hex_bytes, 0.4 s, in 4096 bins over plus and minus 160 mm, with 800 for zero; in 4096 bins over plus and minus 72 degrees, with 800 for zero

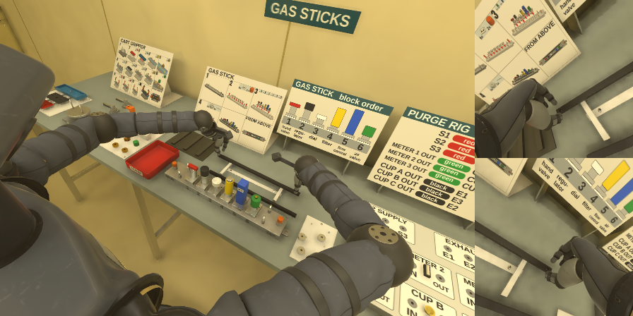R 278 632 566, 0 100 0, 54 0 84, 10, tips 15 29 125, 15 65 126, 6 44 75, -10 40 66, -21 39 60. L -20 631 753, -1 100 0, -54 -1 -84, 10, tips 15 -29 125, 15 -64 126, 6 -44 75, -10 -40 66, -21 -39 60. Base. Camera 1520, 5 66 75, 100 -8 0

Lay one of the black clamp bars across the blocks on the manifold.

800800800800800800E458008008008008008008008008008008008008008008008107F480E800800800E43800800800800800800800800800800800800800800800800800800
